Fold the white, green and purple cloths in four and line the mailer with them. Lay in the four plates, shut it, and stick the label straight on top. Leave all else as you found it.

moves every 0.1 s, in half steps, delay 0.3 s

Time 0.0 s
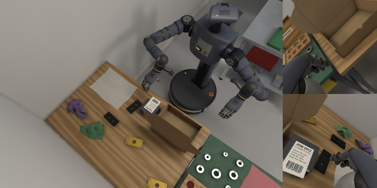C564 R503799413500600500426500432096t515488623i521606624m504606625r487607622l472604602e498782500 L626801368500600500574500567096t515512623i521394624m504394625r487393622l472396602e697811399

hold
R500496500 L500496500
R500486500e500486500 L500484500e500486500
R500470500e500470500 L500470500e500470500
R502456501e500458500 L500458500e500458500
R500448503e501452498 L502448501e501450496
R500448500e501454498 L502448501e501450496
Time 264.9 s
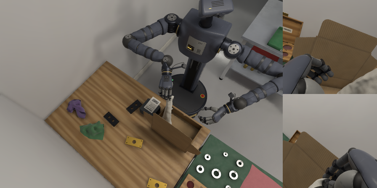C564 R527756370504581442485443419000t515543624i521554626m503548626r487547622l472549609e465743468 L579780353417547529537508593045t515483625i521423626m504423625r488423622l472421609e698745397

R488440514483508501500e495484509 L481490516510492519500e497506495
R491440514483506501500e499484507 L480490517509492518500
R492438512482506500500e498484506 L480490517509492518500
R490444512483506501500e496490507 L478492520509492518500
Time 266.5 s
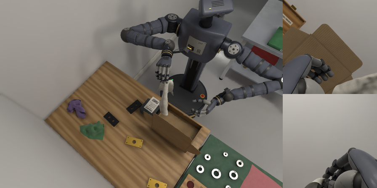C564 R521721377492556418478418447000t515543624i521554626m503548626r487547622l472549609e463734472 L567773362402508520520500598045t515483625i521423626m504423625r488423622l472421609e693751391

hold
hold
hold
hold
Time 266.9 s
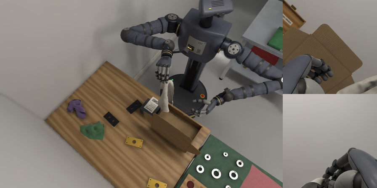C564 R521721377492556417478418447000t515543624i521554626m503548626r487547622l472549609e463734472 L567773362402509520520500598045t515483625i521423626m504423625r488423622l472421609e693751391

hold
hold
hold
hold
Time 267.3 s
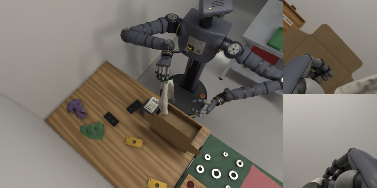C564 R521721377492556418478418447000t515543624i521554626m503548626r487547622l472549609e463734472 L567773362402509520520500598045t515483625i521423626m504423625r488423622l472421609e693751391

hold
hold
hold
hold
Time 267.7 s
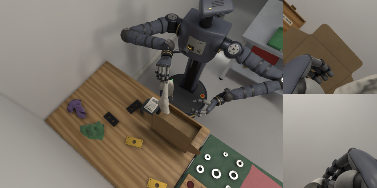C564 R521721377492556418478418447000t515543624i521554626m503548626r487547622l472549609e463734472 L567773362402509520520500598045t515483625i521423626m504423625r488423622l472421609e693751391

hold
hold
hold
hold
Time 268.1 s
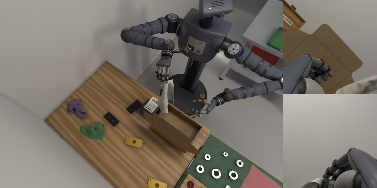C564 R521721377492556418478418447000t515543624i521554626m503548626r487547622l472549609e463734472 L567773362402509520520500598045t515483625i521423626m504423625r488423622l472421609e693751391

hold
hold
hold
hold
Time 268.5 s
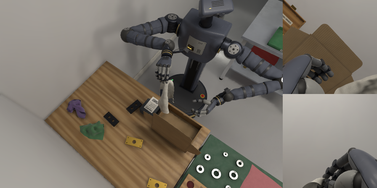C564 R521721377492556418478418447000t515543624i521554626m503548626r487547622l472549609e463734472 L567773362402509520520500598045t515483625i521423626m504423625r488423622l472421609e693751391

hold
hold
hold
hold
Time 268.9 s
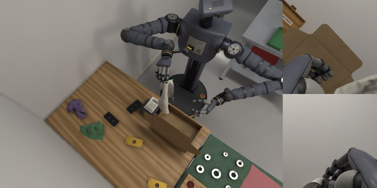C564 R521721377492556418478418447000t515543624i521554626m503548626r487547622l472549609e463734472 L567773362402509520520500598045t515483625i521423626m504423625r488423622l472421609e693751391

hold
hold
hold
hold
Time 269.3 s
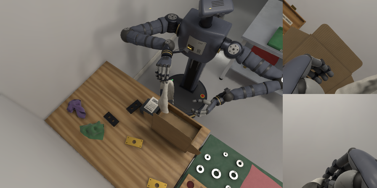C564 R521721377492556418478418447000t515543624i521554626m503548626r487547622l472549609e463734472 L567773362402509520520500598045t515483625i521423626m504423625r488423622l472421609e693751391

hold
hold
hold
hold
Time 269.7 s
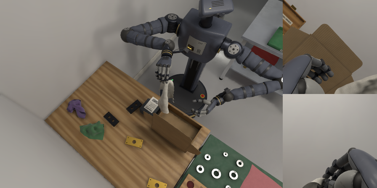C564 R521721377492556418478418447000t515543624i521554626m503548626r487547622l472549609e463734472 L567773362402509520520500598045t515483625i521423626m504423625r488423622l472421609e693751391

hold
hold
hold
hold
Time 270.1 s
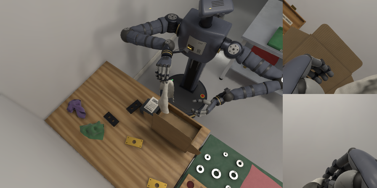C564 R521721377492556418478418447000t515543624i521554626m503548626r487547622l472549609e463734472 L567773362402509520520500598045t515483625i521423626m504423625r488423622l472421609e693751391

hold
hold
hold
hold
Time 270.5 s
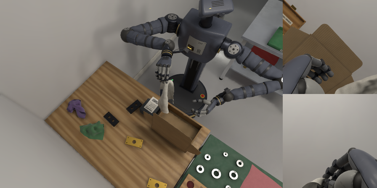C564 R521721377492556418478418447000t515543624i521554626m503548626r487547622l472549609e463734472 L567773362402509520520500598045t515483625i521423626m504423625r488423622l472421609e693751391

hold
hold
hold
hold
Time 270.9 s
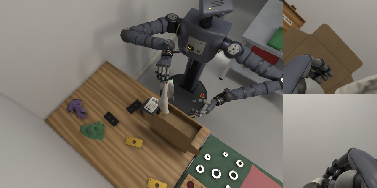C564 R521721377492556418478418447000t515543624i521554626m503548626r487547622l472549609e463734472 L567773362402509520520500598045t515483625i521423626m504423625r488423622l472421609e693751391

R500500500500498500500 L497500503
R500500497500494500500 L495500503500502500500
R498500496500490500500 L490502505500504500500
R495500496500486500500 L486506507500504500500
R495500496498484499500 L484508507500506500500
R497502495498484499500 L485506506500506500500e492516494
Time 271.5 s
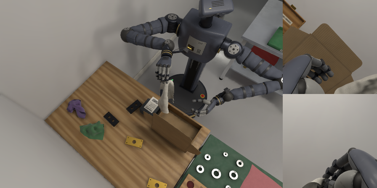C564 R521721377495556417480418446000t515543624i521554626m503548626r487547622l472549609e462735473 L566773363403509521521500598045t515483625i521423626m504423625r488423622l472421609e693751391

R497502495500482500500 L486506507500506500500e494516495
R498500496500482500500 L487508510500506500500
R495498496500484500500 L485506508500506500500
R495500496500484500500 L485506508
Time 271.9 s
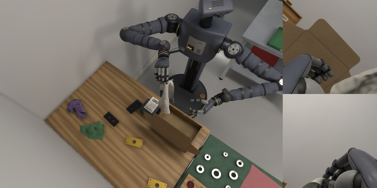C564 R521721375505556417486418444000t515543624i521554626m503548626r487547622l472549609e460737478 L563775364404508525525500597045t515483625i521423626m504423625r488423622l472421609e691755389

R497500495500482500500 L486506507500504500500
R497500495500482500500 L485506508500506500500
R497500495500482500500 L485508508500506500500
R497500495500484500500 L485506508500506500500
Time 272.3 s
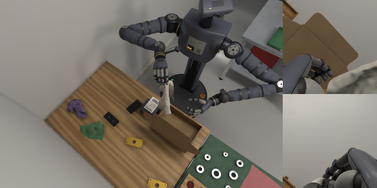C564 R520721374515556419493418443000t515543624i521554626m503548626r487547622l472549609e459738482 L560776366404509528528500596045t515483625i521423626m504423625r488423622l472421609e689757387

R497500495500484500500 L485506508500506500500
R497498495500482500500 L486506507500506500500
R495500496501482498500 L486508507500506500500
R495500496501484498500 L486508507500506500500
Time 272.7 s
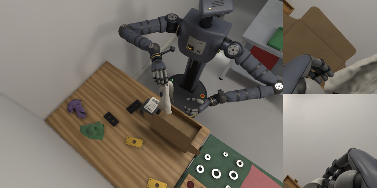C564 R520721373525556421501418442000t515543624i521554626m503548626r487547622l472549609e458737485 L557778368406508533533500594045t515483625i521423626m504423625r488423622l472421609e686760386

R498500496500484500500 L486508507500506500500
R498498493500482500500 L486506507500506500500
R500500494500482500500 L485506508
R497500495498484499500 L487506510500504500500
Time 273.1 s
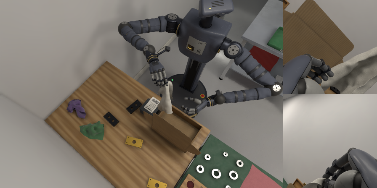C564 R519721372535556425508419442000t515543624i521554626m503548626r487547622l472549609e458733487 L554779370408508537537500593045t515483625i521423626m504423625r488423622l472421609e684762384

R500500494498484499500 L487506510500506500500
R497498495500484500500 L488508508500506500500
R494498498502490501500 L490506505500504500500
R496500499502494501500 L495502503
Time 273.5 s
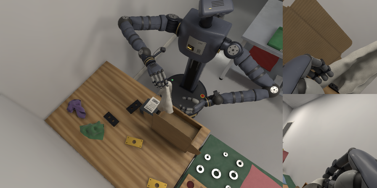C564 R519721371545556430515418444000t515543624i521554626m503548626r487547622l472549609e460719489 L551781372409508541541500591045t515483625i521423626m504423625r488423622l472421609e681765383

hold
hold
R500500500
hold
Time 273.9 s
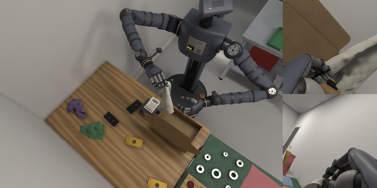C564 R519721371550556434519419445000t515543624i521554626m503548626r487547622l472549609e464710489 L549782373410508543543500590045t515483625i521423626m504423625r488423622l472421609e680766382

hold
hold
L499500502
hold
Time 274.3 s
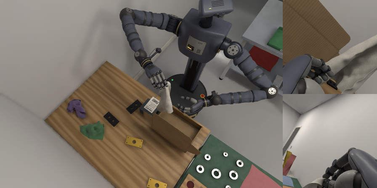C564 R519721370550556434519419445000t515543624i521554626m503548626r487547622l472549609e464710489 L549782373410508543543500590045t515483625i521423626m504423625r488423622l472421609e680766382

L500500503
hold
hold
hold
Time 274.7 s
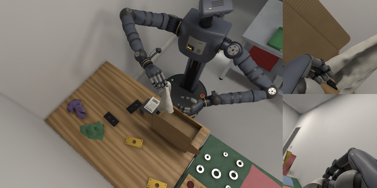C564 R519721370550556434519419445000t515543624i521554626m503548626r487547622l472549609e464710489 L549782373410508543543500590045t515483625i521423626m504423625r488423622l472421609e680766382

hold
hold
hold
hold
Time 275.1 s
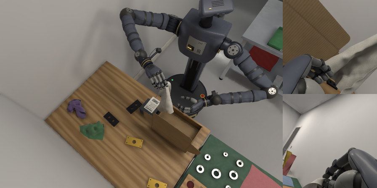C564 R519721370550556434519419445000t515543624i521554626m503548626r487547622l472549609e464710489 L549782373410508543543500590045t515483625i521423626m504423625r488423622l472421609e680766382

hold
L500500500
L497500500
L492500504
L482500509
L471500515
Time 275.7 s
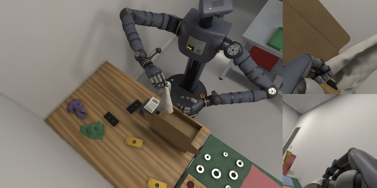C564 R519721370550556434519419445000t515543624i521554626m503548626r487547622l472549609e464710489 L549782373410508543543500590045t515483625i521423626m504423625r488423622l472421609e680766382

L460502519
L455504522500500497500
L455504522
L456502521
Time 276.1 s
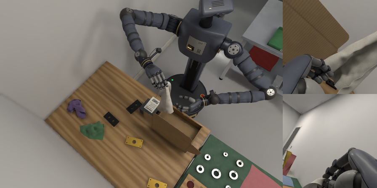C564 R519721370550556434519419445000t515543624i521554626m503548626r487547622l472549609e464710489 L544782376410508543543500590045t515483625i521423626m504423625r488423622l472421609e674766378

L463502516
L475500511
L486500507
hold
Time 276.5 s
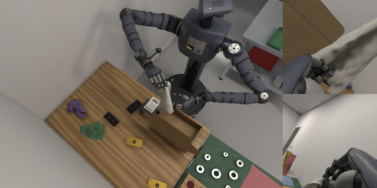C564 R519721370550556434519419445000t515543624i521554626m503548626r487547622l472549609e464710489 L535783380410509543543500590045t515483625i521423626m504423625r488423622l472421609e665767373

hold
hold
L500500500
hold
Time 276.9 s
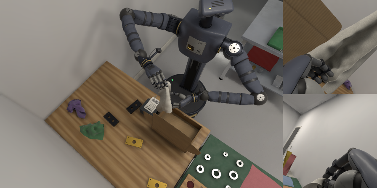C564 R519721370550556434519419445000t515543624i521554626m503548626r487547622l472549609e464710489 L532783381410509543543500590045t515483625i521423626m504423625r488423622l472421609e663767372

hold
hold
hold
hold
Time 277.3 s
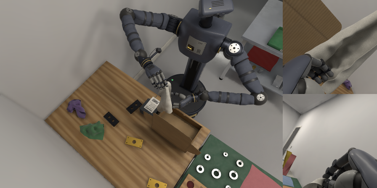C564 R519721370550556434519419445000t515543624i521554626m503548626r487547622l472549609e464710489 L532783381410509543543500590045t515483625i521423626m504423625r488423622l472421609e663767372

Lt500494500i500505500m500505500r500505500l500506500
hold
Lt500494500i500505500m500505500r500505500l500506500
Lt500495500i500506500m500505500r500505500l500506500
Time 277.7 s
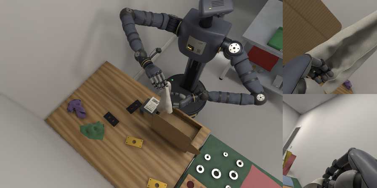C564 R519721370550556434519419445000t515543624i521554626m503548626r487547622l472549609e464710489 L532783381410509543543500590042t515482625i521425626m504425625r488424622l472422609e663767372

Lt500495500i500506500m500504500r500505500l500505500
Lt500495500i500506500m500505500r500505500l500505500
Lt500495500i500506500m500505500r500505500l500505500
Lt500495500i500506500m500505500r500505500l501505500
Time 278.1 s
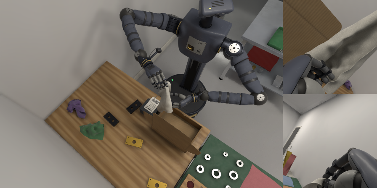C564 R519721370550556434519419445000t515543624i521554626m503548626r487547622l472549609e464710489 L532783381410509543543500590027t515474625i521432626m504431625r488431622l472431609e663767372

Lt500495500i500506500m500505500r500505500l501505500
Lt500495500i500506500m500505500r500505500l500505500
Lt500495500i500506500m500505500r500505500l500505500
Lt500494500i500506500m500505500r500505500l500505500
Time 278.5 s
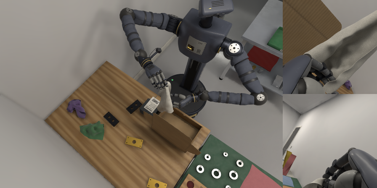C564 R519721370550556434519419445000t515543624i521554626m503548626r487547622l472549609e464710489 L532783381410509543543500590015t515468625i521440626m504438625r488438622l473437609e663767372

Lt500494499i500507499m500505500r500505500l500505500
Lt500494500i500507499m500505500r500505500l500505500
Lt500495500i500506499m500505500r500505500l500505500
Lt500493500m500505500r500505500l500505500
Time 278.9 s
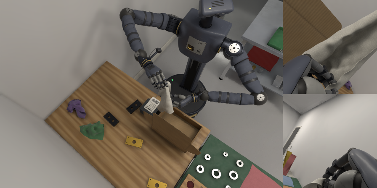C564 R519721370550556434519419445000t515543624i521554626m503548626r487547622l472549609e464710489 L532783381410509543543500590001t515462625i521447626m504444625r488444622l472443609e663767372

Lt500492499m500506500r500505500l500505500
Lt500496498i499503499m500503499r500504500
Lt501484495i498510496m500505498
Lt502474490i498515494m500507496
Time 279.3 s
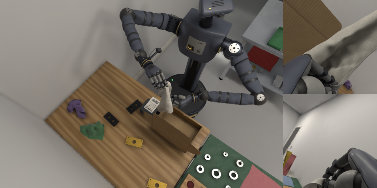C564 R519721370550556434519419445000t515543624i521554626m503548626r487547622l472549609e464710489 L532783381410509543543500590000t515460626i522449626m504449626r488450622l472450609e663767372

Lt504467487i498518492m501508496
hold
hold
hold
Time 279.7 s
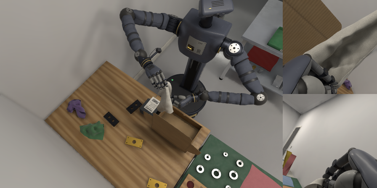C564 R519721370550556434519419445000t515543624i521554626m503548626r487547622l472549609e464710489 L532783381410509543543500590000t514456625i523450626m504451626r488453622l472451609e663767372

hold
hold
hold
hold
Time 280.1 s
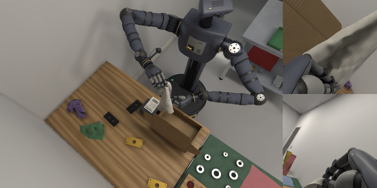C564 R519721370550556434519419445000t515543624i521554626m503548626r487547622l472549609e464710489 L532783381410509543543500590000t514456625i521449626m505450626r488453622l472451609e663767372

hold
hold
hold
R495500503 L505496497
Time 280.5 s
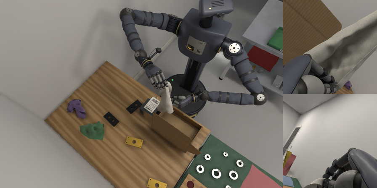C564 R519721370550556434519419445000t515543624i521554626m503548626r487547622l472549609e464710489 L532783381410509543543500590000t514456625i521449626m505450626r488453622l472451609e663767372

R487500510504502501500 L515488492
R476504519510506501500 L526474485
R467510527514508499500 L535462480
R463514529515510497500 L538456477
R464514527517510496500 L534456479498502499500
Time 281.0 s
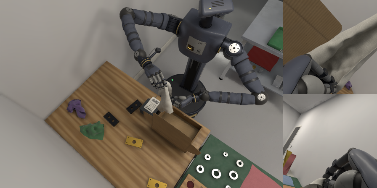C564 R517722372549558435519420443000t515543624i521554626m503548626r487547622l472549609e465707492 L534781380410509543543500590000t514456625i521449626m505450626r488453622l472452609e666765373

R468518523516508493500 L524456484
R472522521516508490500 L514454486498500499500e517450501
R473526519516510487500 L509452486498500499500e507446498
R472530518519510484500 L506450487496500499500e506452500
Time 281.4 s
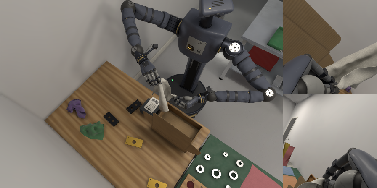C564 R509725378546564438512427433000t515543624i521554626m503548626r487547622l472549609e467702500 L541772375410510543544500590000t514456625i521449626m505450626r488453622l472452609e674757376

R475536518518510481500e497504519 L503448490494502500500e506460502
R479536519518510479500e490512518 L503446490494502500500e504460501
R479540519519512477500e489516517 L503448487494502500500e503460503
R480540517518512479500e490516515 L500450487493502502500e502462501
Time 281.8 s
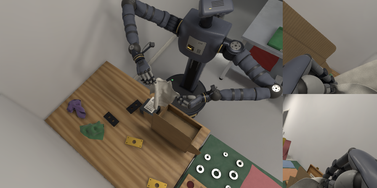C564 R503731382549566443499435424000t515543624i521554626m503548626r487547622l472549609e467701504 L543762372411512543544502590000t514456625i521449626m505450626r488453622l472452609e675747376

R484542516517510477500 L498452487493502502500e494466500
R488540514514510478500 L493452489493502502500e493464499
R492538509512512479500 L493454489493502502500e493466499
R495534506511512481500 L493456489e494468500
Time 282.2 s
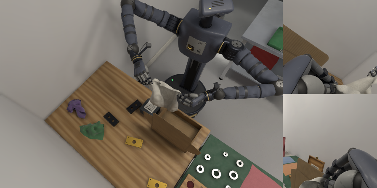C564 R499739386555564447482447417000t515543624i521554626m503548626r487547622l472549609e465705508 L544751370411513544545506589000t514455625i521449626m505450626r488453622l472452609e676738376

R500532506510510479500 L494460492496502502500e492468501
R503530503507512480500 L494460495494502500500
R506530502505512481500 L490460497494500500500
R503530505505514478500 L486462498496500502500
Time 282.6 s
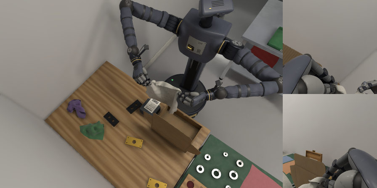C564 R498747388561559448468458415000t515543624i521554626m503548626r487547622l472549609e461713510 L542741367412513545546510588000t514455625i521449626m505450626r488453622l472452609e674731376

R502530507502514479500 L486462498496502502500e486466501
R499530507501516477500 L487464497496502499500e485462503
R503528505501516477500 L486464498496500499500e483466501
R505526507499516476500 L484468500496500502500e482468500
